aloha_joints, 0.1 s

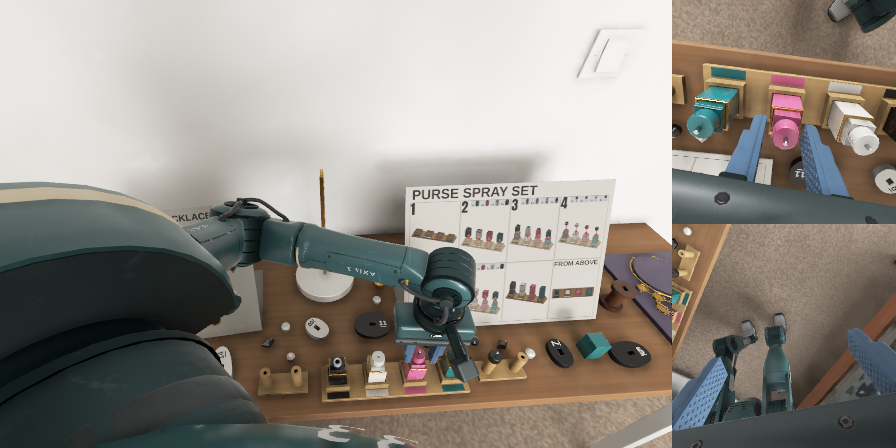R joints -21 137 35 116 -49 77 -137, 373 -242 413, 0 0 -100, 0 -100 0, 110. L joints 49 36 -72 109 -124 93 107, 381 123 91, 0 0 -100, -64 77 0, 32. Torso joints 449. Base. Head 42 42. Camera 91 56 624, 55 50 -67, 67 -74 0
[0.848, 0.621, -1.259, 1.909, -2.158, 1.623, 1.871, 0.29, -0.364, 2.383, 0.605, 2.017, -0.849, 1.341, -2.385, 1.00, 0.449, 0.000, 0.000, 0.000, 0.733, 0.733]

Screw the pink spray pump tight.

[0.847, 0.620, -1.261, 1.908, -2.160, 1.621, 1.870, 0.00, -0.364, 2.383, 0.605, 2.017, -0.849, 1.341, -2.385, 1.00, 0.449, 0.000, 0.000, 0.000, 0.732, 0.733]
